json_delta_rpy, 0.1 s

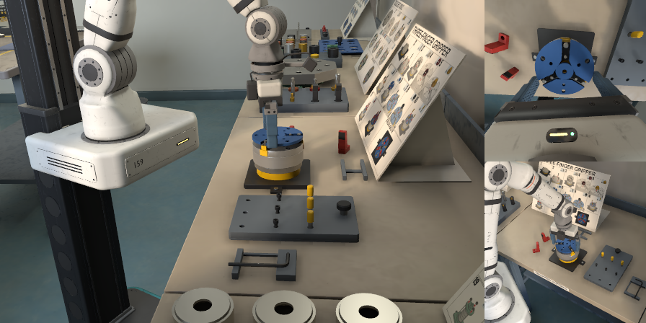R 443 94 103, 0 0 -100, 58 -81 0, 109. Base. Camera 981 -771 468, -53 75 -39, 83 56 -5

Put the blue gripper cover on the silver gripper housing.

{"arm": {"position": {"x": 0.2, "y": 0.1, "z": -1.2}, "grip": 0.90}}
